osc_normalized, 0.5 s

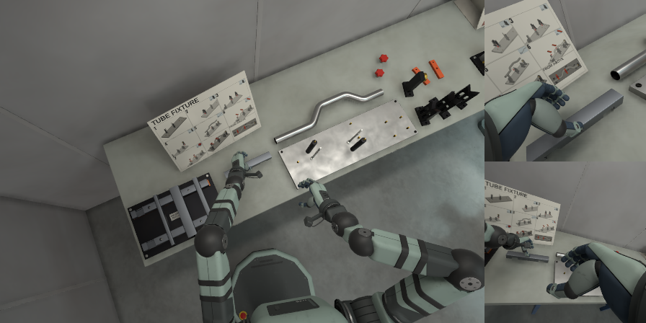R 457 -102 301, 11 43 -89, 98 -21 1, 47, tips 12 10 105, 18 69 105, 3 69 106, -11 69 102. L 659 45 67, 12 -44 -89, -97 -23 -1, 46, tips 12 -10 104, 17 -69 105, 3 -68 105, -10 -69 102. Base. Camera 348 106 1258, 26 -3 -97, -16 -99 -1

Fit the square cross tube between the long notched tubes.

[0.000, 0.000, 0.000, 0.000, 0.000, 0.000, -0.16, 0.000, 0.000, 0.000, 0.000, 0.000, 0.000, 0.000, 0.000, 0.000, 0.000, 0.000, 0.000, -0.010, -0.005, -0.065, 0.001, 0.007, 0.000, -0.14, 0.000, 0.000, 0.000, 0.000, 0.000, 0.000, 0.000, 0.000, 0.000, 0.000, 0.000, 0.000, 0.000, 0.000, 0.000]
